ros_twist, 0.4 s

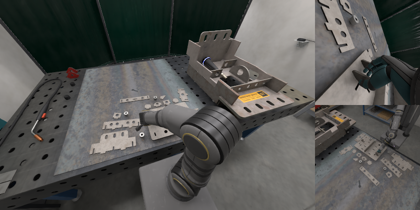R 411 44 56, 0 -34 -94, 100 0 0, 20, tips 13 23 104, 18 56 105, 3 56 105. Base. Camera 16 135 628, 65 -21 -73, -30 -95 0

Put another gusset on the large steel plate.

twist: {linear: {x: -0.001, y: -0.001, z: -0.001}, angular: {x: 0.00, y: 0.00, z: 0.00}}
gripper: {position: 0.011}
thumb: {thumb_x: 0.000, thumb_y: 0.011, thumb_z: 0.000}
index: {index_x: 0.000, index_y: -0.010, index_z: 0.000}
middle: {middle_x: 0.000, middle_y: -0.010, middle_z: 0.000}
cmd_vel: {linear: {x: 0.000, y: 0.000}, angular: {z: 0.000}}
